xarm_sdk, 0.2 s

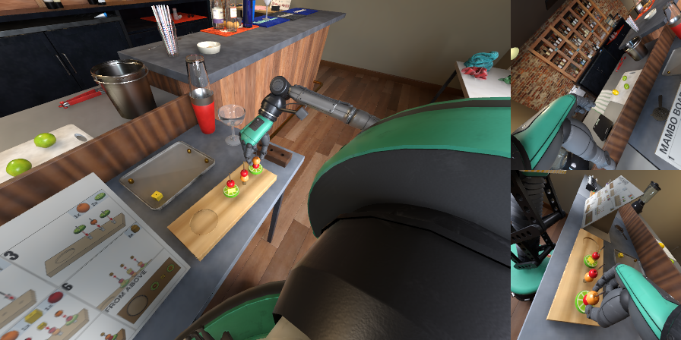R 383 -355 91, -7 0 -100, 12 99 -1, 16, tips 15 25 124, 16 67 126, 6 45 65, -10 42 58, -21 41 52. L 320 422 454, 35 10 -93, -91 28 -31, 96, tips 15 12 123, 21 -106 124, 4 -106 125, -13 -107 122, -28 -104 102. Base. Head -43 46. Camera 79 -55 508, 48 -47 -74, -68 -73 3
right.set_servo_cartesian([382.7, -355.3, 91.5, -179.3, -4.0, 173.0])
right.set_gripper_position(140)
right.move_thumb(15.4, 24.8, 124.3)
right.move_index(15.5, 66.8, 125.7)
right.move_middle(6.0, 44.5, 64.7)
right.move_ring(-9.7, 42.3, 58.4)
right.move_little(-21.1, 40.7, 52.4)
left.set_servo_cartesian([320.2, 422.2, 453.8, -161.8, 10.9, -103.4])
left.set_gripper_position(850)
left.move_thumb(15.1, 12.0, 123.1)
left.move_index(21.1, -105.7, 124.2)
left.move_middle(4.0, -106.2, 125.3)
left.move_ring(-12.5, -106.9, 121.5)
left.move_little(-28.1, -104.4, 102.2)
base.move(0.0, 0.0, 0.0)
head.move(-42.8, 45.7)

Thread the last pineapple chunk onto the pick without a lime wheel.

right.set_servo_cartesian([382.8, -355.2, 91.8, -179.3, -4.0, 173.0])
right.set_gripper_position(156)
right.move_thumb(15.5, 24.8, 124.3)
right.move_index(15.5, 68.0, 125.6)
right.move_middle(6.0, 45.5, 68.9)
right.move_ring(-9.7, 41.2, 62.5)
right.move_little(-21.1, 39.1, 56.6)
left.set_servo_cartesian([320.1, 422.3, 453.8, -161.8, 10.9, -103.4])
